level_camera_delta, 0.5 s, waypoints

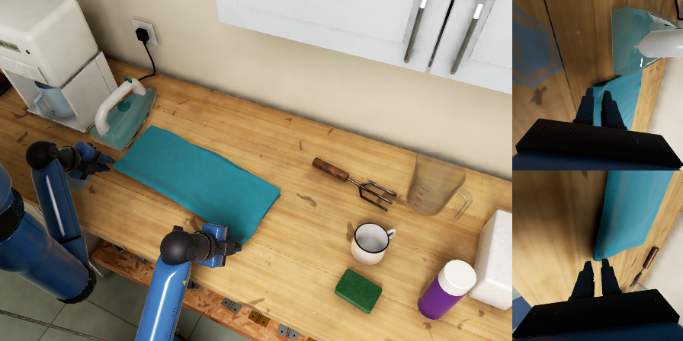R -109 955 464, 44 79 43, 17 -54 82, 18. L -501 951 731, 32 81 49, 59 -57 57, 18. Camera 1001, -5 81 58, 100 6 0

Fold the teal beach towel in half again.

R500377500 L500377500
